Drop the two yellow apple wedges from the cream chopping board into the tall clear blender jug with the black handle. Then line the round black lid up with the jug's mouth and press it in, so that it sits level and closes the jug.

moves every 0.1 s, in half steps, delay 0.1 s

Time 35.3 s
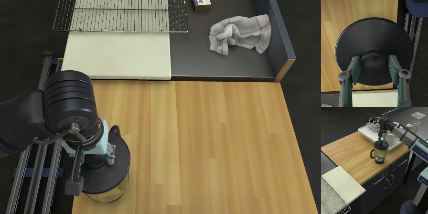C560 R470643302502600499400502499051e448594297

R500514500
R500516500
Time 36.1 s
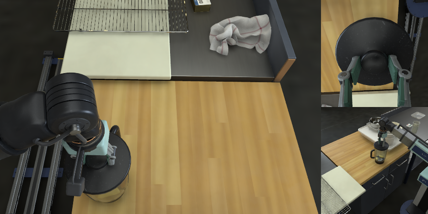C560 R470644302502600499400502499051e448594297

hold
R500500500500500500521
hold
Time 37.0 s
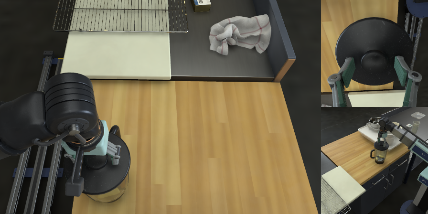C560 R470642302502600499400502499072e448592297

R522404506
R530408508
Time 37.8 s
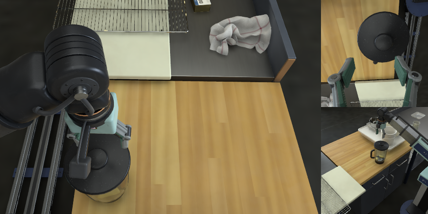C560 R476622303502600499400502499072e455576299

hold
hold
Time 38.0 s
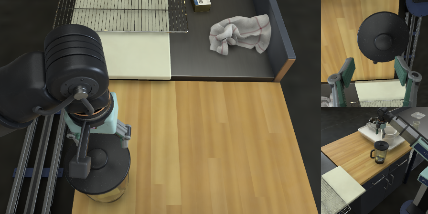C560 R476622303502600499400502499072e455576299

hold
hold
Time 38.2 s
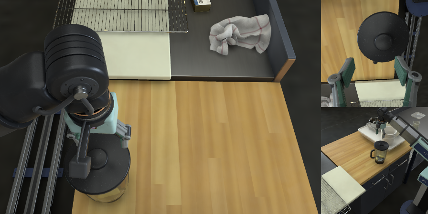C560 R476622303502600499400502499072e455576299

hold
hold
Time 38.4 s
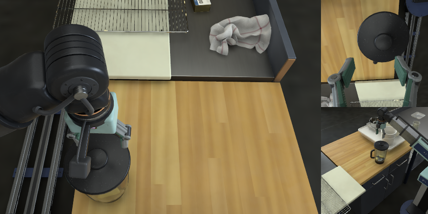C560 R476622303502600499400502499072e455576299

hold
hold
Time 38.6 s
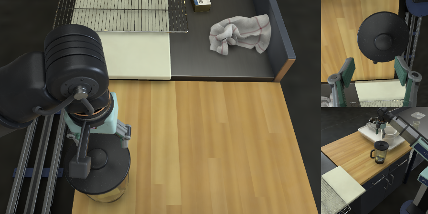C560 R476622303502600499400502499072e455576299

done
